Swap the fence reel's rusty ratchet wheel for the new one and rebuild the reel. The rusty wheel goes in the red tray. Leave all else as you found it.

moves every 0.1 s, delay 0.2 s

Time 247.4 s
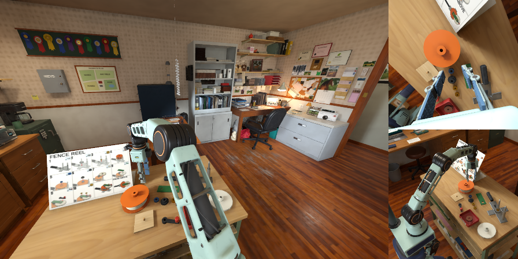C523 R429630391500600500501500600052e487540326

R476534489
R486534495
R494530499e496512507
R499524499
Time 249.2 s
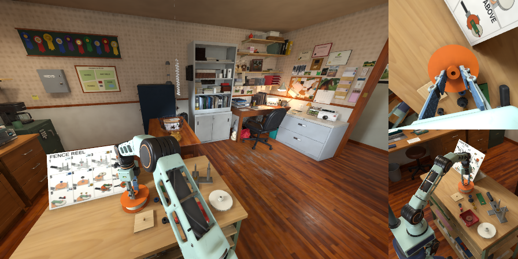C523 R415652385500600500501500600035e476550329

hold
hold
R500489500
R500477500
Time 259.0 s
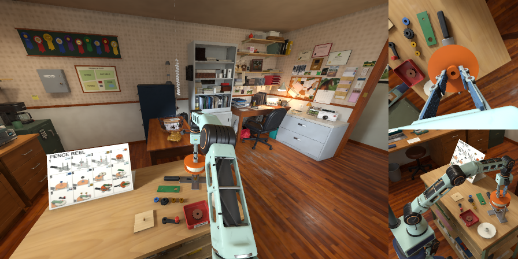C523 R502622425500600500501500600035e517545339

hold
hold
R500498500
hold
R500500500
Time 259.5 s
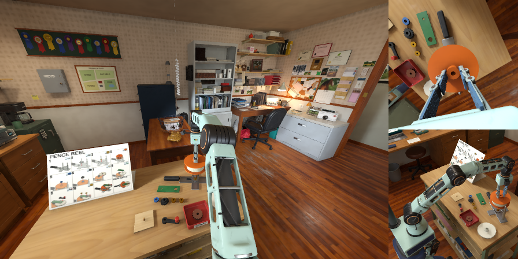C523 R502623425500600500501500600035e517546339

R500503500
R500506500
R500506500
R500505500
R500505500
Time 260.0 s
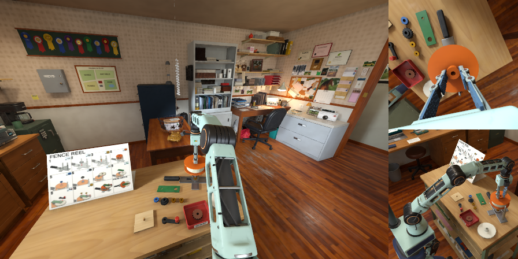C523 R502625425500600500501500600035e517546339

R500505500
R500505500
R500505500
R500506500
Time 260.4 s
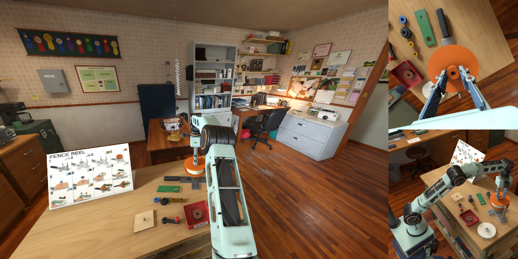C523 R502628425500600500501500600035e517546340

R500504500
hold
R500499500
hold
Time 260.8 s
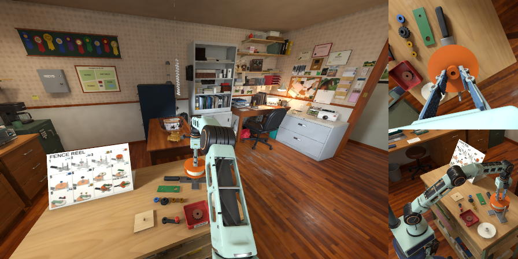C523 R502630426500600500501500600035e517546340

hold
R500502500
R501506500
R501511500
R500513500
R500514500
R500513500
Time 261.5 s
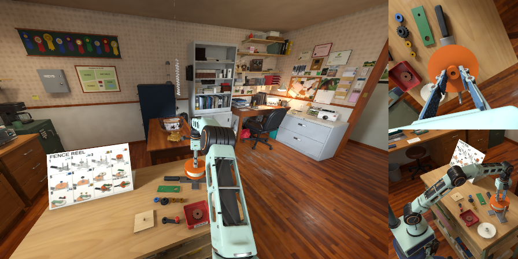C523 R502633425500600500501500600035e518547340

R500513500
R500512500
R500511500
R500509500
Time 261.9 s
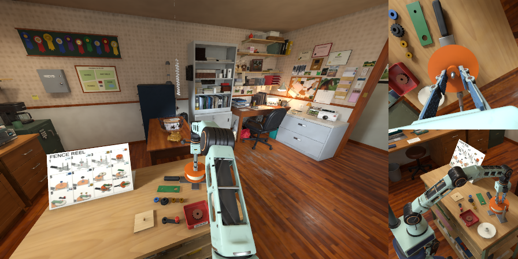C523 R502640425500600500501500600035e517549342

R500507500
R500504500
R500501500
hold
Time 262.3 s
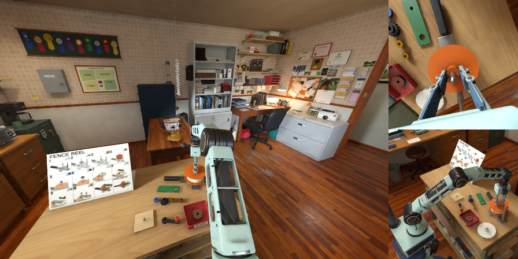C523 R502644425500600500501500600035e517550342

hold
R500501500500500500517
hold
R500500500
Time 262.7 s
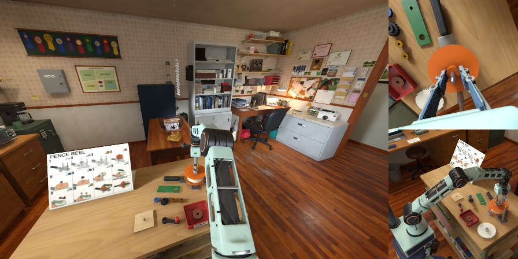C523 R502645426500600500501500600037e517550343

hold
hold
hold
hold
hold
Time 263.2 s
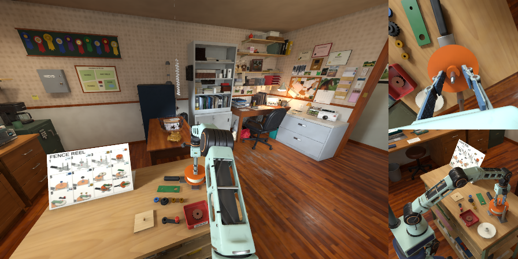C523 R502645426500600500501500600052e517550343

R500485500500500500503
R501470500500500500497
R501464501e503492495
R501468501e503496497
R501481501
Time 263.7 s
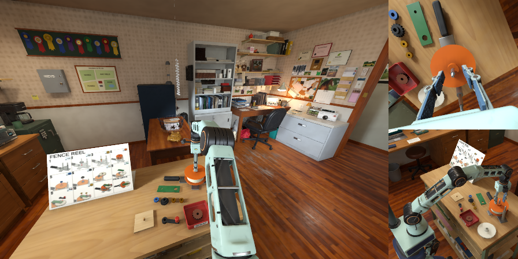C523 R502636426500600500501500600050e517548341

hold
R499500500
hold
R500500500
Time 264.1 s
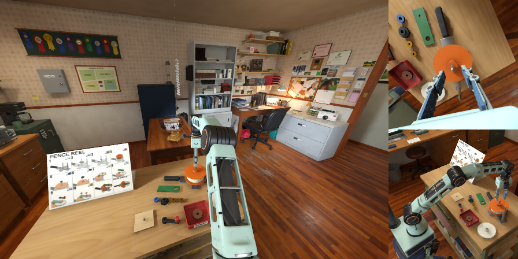C523 R502629426500600500501500600049e518547340

hold
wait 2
R491497495
R481494489
R469495481
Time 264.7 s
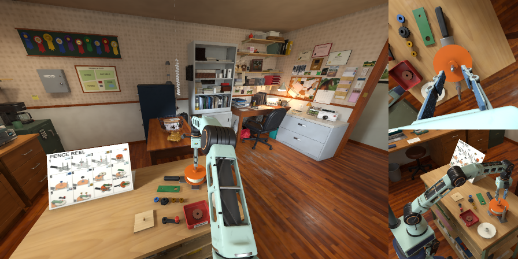C523 R501629425500600500501500600049e517546340

R462499476
R457502472
R456504469
R458506469
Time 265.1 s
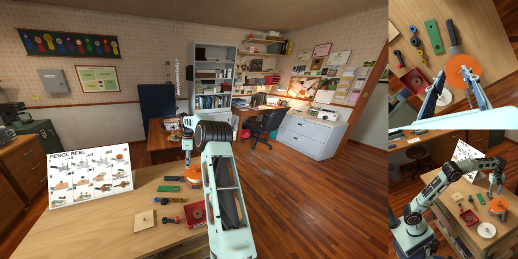C523 R488628417500600500501500600049e513541335

R459508470500500500503e487490488
R460511471
R462512473
R463512475499500500495
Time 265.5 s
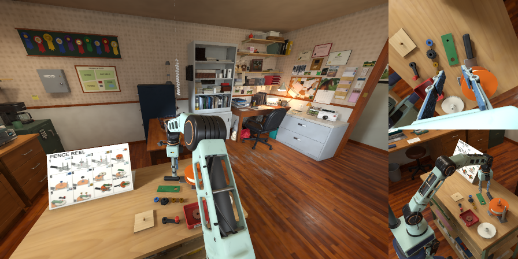C523 R468632402500600501501499600052e505534327

R466513477
R468522478
R470531480
R476540484
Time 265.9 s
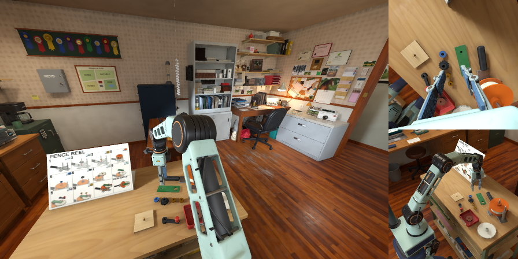C523 R454637393501600500501500600047e499533325

R482544488500500501500
R491541493e493514512
R497534498
R501524500
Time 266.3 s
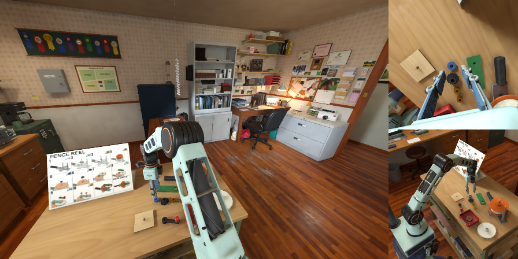C523 R445654387501600500501500600047e492538327

R501517500
R500508500
hold
hold
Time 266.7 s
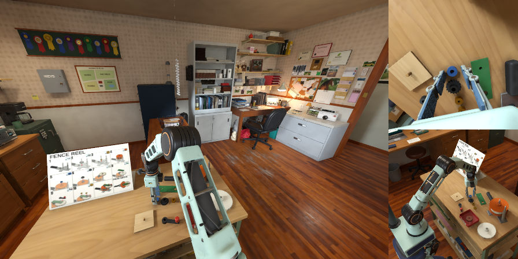C523 R445665386500600500501500600047e490543331

R499500499500500500497
R498500498500500500504
hold
hold
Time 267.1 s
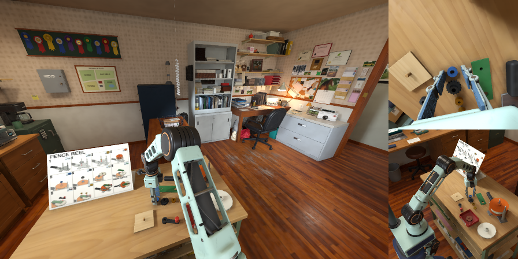C523 R444665386500600500501500600045e490543331

R500500500500500500476
hold
hold
hold
